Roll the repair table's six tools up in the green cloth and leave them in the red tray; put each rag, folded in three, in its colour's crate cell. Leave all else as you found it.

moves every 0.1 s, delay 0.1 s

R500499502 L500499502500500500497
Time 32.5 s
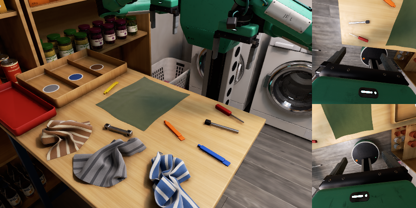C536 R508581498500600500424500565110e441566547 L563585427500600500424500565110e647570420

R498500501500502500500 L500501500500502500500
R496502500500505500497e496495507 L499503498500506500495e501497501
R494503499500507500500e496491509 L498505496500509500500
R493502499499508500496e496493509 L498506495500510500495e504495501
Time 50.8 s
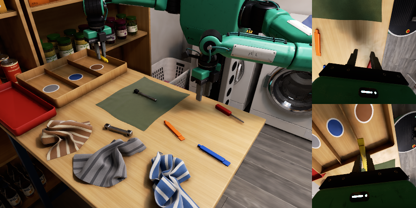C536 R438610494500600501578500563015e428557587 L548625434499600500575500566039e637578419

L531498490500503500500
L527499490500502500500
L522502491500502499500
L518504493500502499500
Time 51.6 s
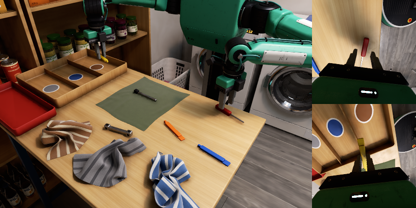C536 R438610494500600501578500563015e428558587 L567630427500600501579500561042e660578425

L502514500
L501511501
hold
L500501501
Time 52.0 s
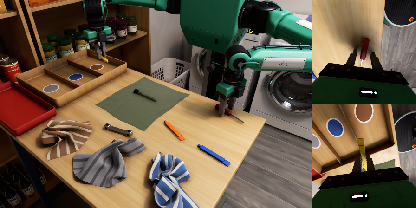C536 R438610494500600501578500563015e428558587 L567636426500600501580500561042e661580425

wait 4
L500499502
hold
hold
L500499501
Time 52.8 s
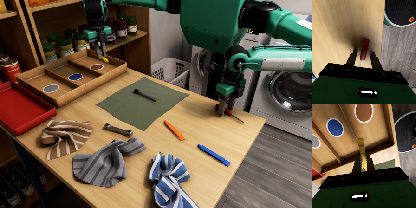C536 R438610494500600501578500563015e428558587 L567636427500600501580500561042e661580425

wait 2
L500499501500500500497
hold
L500499501500500500497
hold
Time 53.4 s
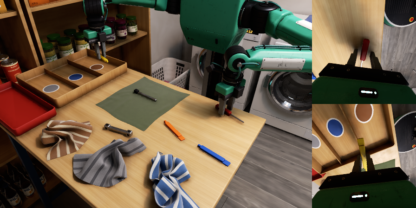C536 R438610494500600501578500563015e428558587 L567636427500600501580500561036e660580425

L501499501499500500497
hold
L500499501500500500497
hold
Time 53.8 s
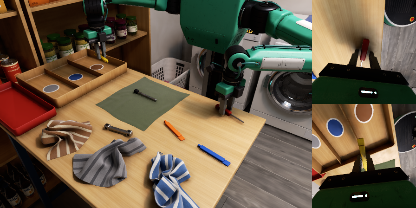C536 R438610494500600501578500563015e428558587 L567636427500600500580500561030e660580425

L500499501500500500497
hold
L501499501500500500497
hold
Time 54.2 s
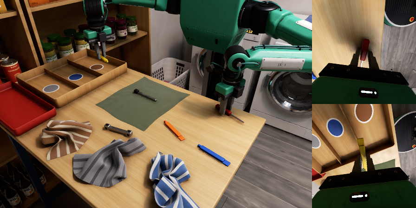C536 R438610494500600501578500563015e428558587 L567636427500600500580500561024e660580425

L501500501500500500497
hold
L500499501500500500497
hold
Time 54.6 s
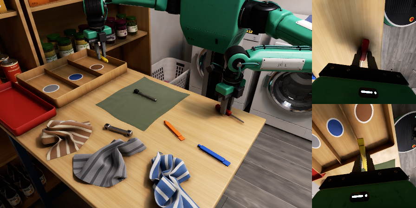C536 R438610494500600501578500563015e428558587 L567636427500600500580500561018e660580425

L500499500500500500497
hold
L500499501500500500497
hold
L501499501500500500497
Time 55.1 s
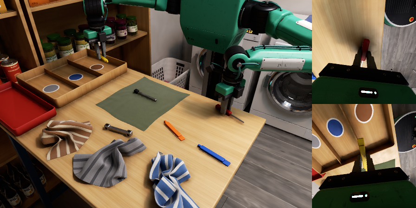C536 R438610494500600501578500563015e428558587 L567636427500600501580499561017e660580425

hold
L500499501500500500497
L500499501
hold
L500494502
L498486503
L496480504e494491497
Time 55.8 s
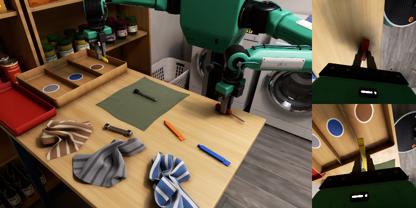C536 R438610494500600501578500563015e428558587 L567634427500600501579499561017e660580425

L494477505
L493479506
L492486507
L488492509
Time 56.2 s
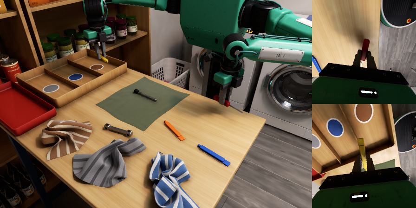C536 R438610494500600501578500563015e428557587 L564626429500600501579499561017e657577424

L482497510500498500500
L476499511499497500500
L471499512499497500500
L466497513500496501500
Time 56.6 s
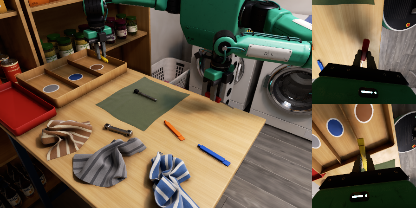C536 R438610494500600501578500563015e428557587 L555625433500600500578500563017e649577421

L462497514500495501500
L459497515500495500500
L456497515500494500500e449498497
L455497515500494500500
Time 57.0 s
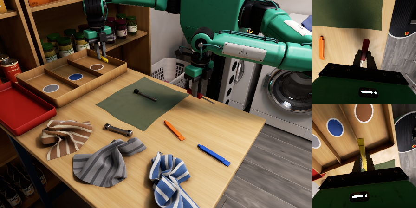C536 R438610494500600501578500563015e428557587 L537624438500600500573500569017e630578418

L455498516500494501500
L456498516500495501500
L458499515500495501500
L461499515500496501500
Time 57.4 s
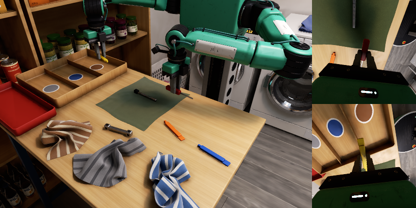C536 R438610494500600501578500563015e428557587 L517623444500600501566499575017e608578418

L464499515500497500500
L470499514499497500500e466497510
L476499514e473497509
L481501514500499501500e479501508
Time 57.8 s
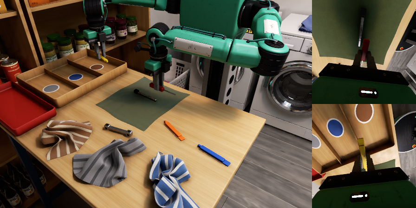C536 R438610494500600501578500563015e428557587 L502624450501600500562499578017e591578422

L484506514e481505508
L487510511e484505507
L491513508
L495512504
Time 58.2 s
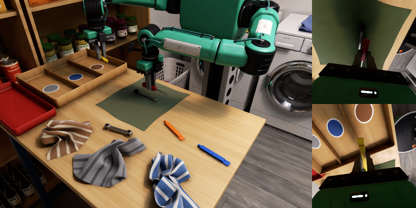C536 R438610494500600501578500563015e428557587 L494627456500600500562499578017e583578425

L499511502
L501510501
L501508501
L501505501
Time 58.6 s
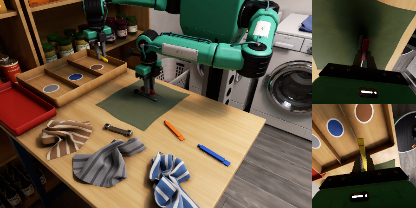C536 R438610494500600501578500563015e428557587 L493632456500600500562500578017e581581426

hold
hold
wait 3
L502499499
hold
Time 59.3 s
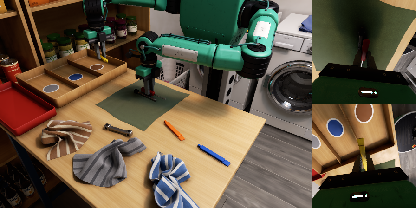C536 R438610494500600501578500563015e428557587 L493633456500600500562500578017e581582426

L502499500
hold
hold
L502501501
L502503501
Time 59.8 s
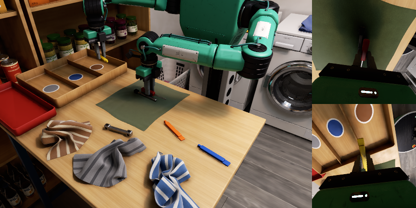C536 R438610494500600501578500563015e428557587 L493633456500600500562500578017e582582426

hold
L501500500
hold
hold
L501499501500500500511
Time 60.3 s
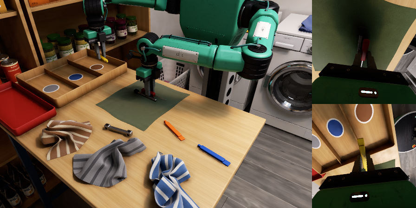C536 R438610494500600501578500563015e428557587 L494634456500600500562500578017e582583426

hold
hold
hold
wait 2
L500490499
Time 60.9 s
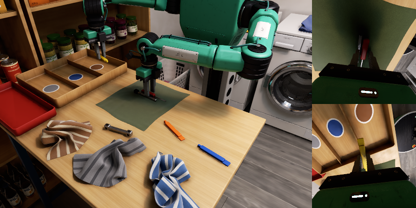C536 R438610494500600501578500563015e428557587 L494634456500600500562500578028e582583426

L499480498
L498476497
L498479496
L496486492
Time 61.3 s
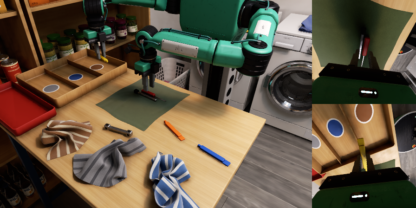C536 R438610494500600501578500563015e428557587 L493627455500600500562500578028e581580426

L494493487500498500505
L491496479500497500500
L488497473500496500500
L485497467500495501500e490493504
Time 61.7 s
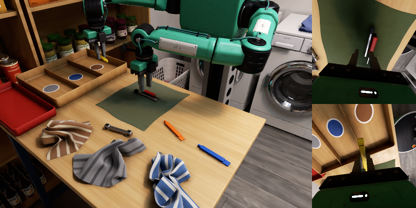C536 R438610494500600501578500563015e428557587 L489624448500600501560499580033e580578427

L483497464499495501500e490494505
L483497460499494500500e485498508
L482498457500493500503e483498510
L483498457500493501500e480495511
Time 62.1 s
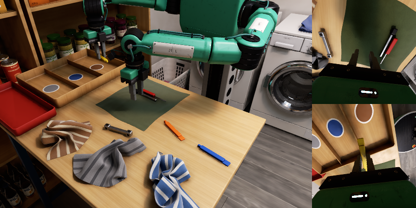C536 R438610494500600501578500563015e428558587 L481623431501600501552499585033e575576429

L484498458499493501500
L484498460499494501500
L485499464499495500500
L488500470499496500500
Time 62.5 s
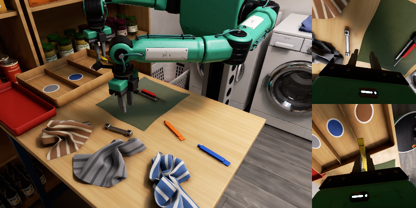C536 R438610494500600501578500563015e428557587 L474623412500600501544499590036e566573434

L491501477499497501504
L494505482499498501500
L495510486499498500497
L496513490
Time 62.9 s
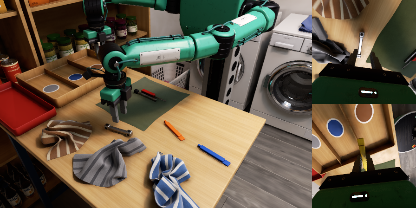C536 R438610494500600501578500563015e428557587 L470624402500600501540499592038e554572443

L498512495e467502538
L501507499e479502527
hold
hold
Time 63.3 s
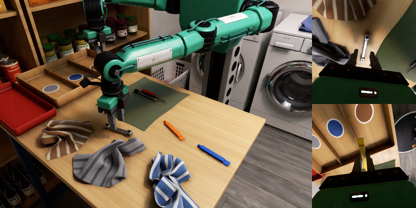C536 R437610494500600501578500563015e428557587 L468629399500600501539499592038e542572456

hold
L503504502499500501503e509506489
L503509502499500501497e516509481
L504512502499500501497
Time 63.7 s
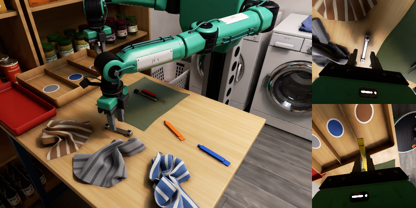C536 R438610494500600500578500563015e428557587 L467630399499600500539501592041e543573455

L503513503499500501497
L502510503499500501497
L503507502499500501500
L504504502499500501497
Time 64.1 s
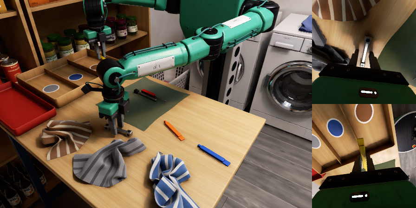C536 R438610494500600501578500563015e428557587 L467635399499600498539502592033e547576450

hold
hold
hold
hold
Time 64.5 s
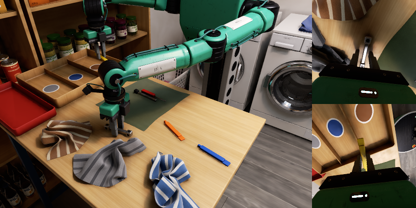C536 R438610494500600501578500563015e428557587 L467636399498600497539503592030e550578448

hold
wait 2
L503499501500500500497
hold
L503499502500500501497
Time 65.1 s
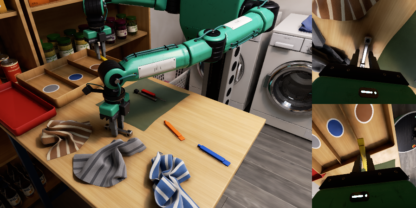C536 R438610494500600501578500563015e428557587 L467636399498600497539503592027e549577448

hold
L504499501500500500497
hold
L503498502500500500497
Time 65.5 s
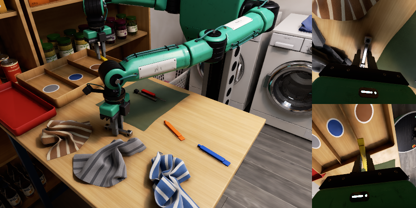C536 R438610494500600501578500563015e428557587 L467637399498600497539503592021e550578448

hold
L504499502500500500497
hold
L503499501500500500497
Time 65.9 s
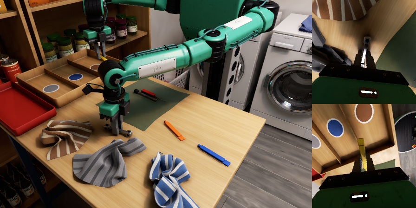C536 R438610494500600501578500563015e428557587 L467636399498600497539503592015e550577448

hold
L503499502500500501497
hold
hold
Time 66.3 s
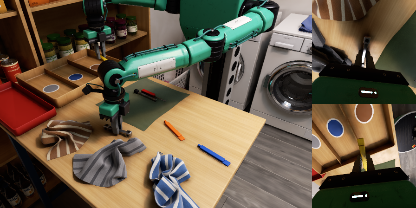C536 R438610494500600501578500563015e428557587 L467636399498600497539503592012e550578448

hold
hold
hold
hold
L505499503
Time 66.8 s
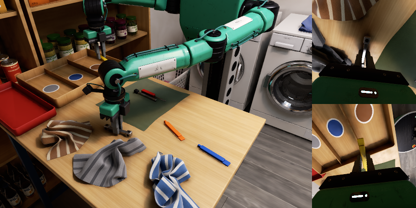C536 R438610494500600501578500563015e428557587 L467636399498600497539503592012e550578447

hold
hold
hold
hold
L503492502
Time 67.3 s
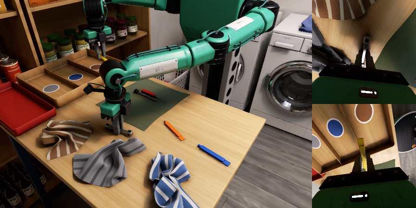C536 R438610494500600501578500563015e428557587 L468636400498600497539503592012e552578446

L504484502
L506479503
L507479505
L507483505
